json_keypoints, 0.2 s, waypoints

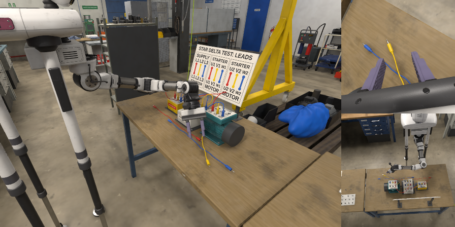R 584 -440 121, -19 -52 -83, -73 64 -23, 50. Base. Camera 96 -963 610, 49 74 -47, 83 -55 -1
{"arm": {"points": [607.8, -378.3, 220.5, 610.2, -463.1, 128.6, 558.6, -417.8, 112.5]}, "base": [0.0, 0.0, 0.000]}

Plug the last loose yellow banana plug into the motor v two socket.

{"arm": {"points": [618.9, -399.5, 196.0, 615.3, -494.8, 115.2, 556.1, -458.0, 105.0]}, "base": [0.1, 0.0, 0.000]}
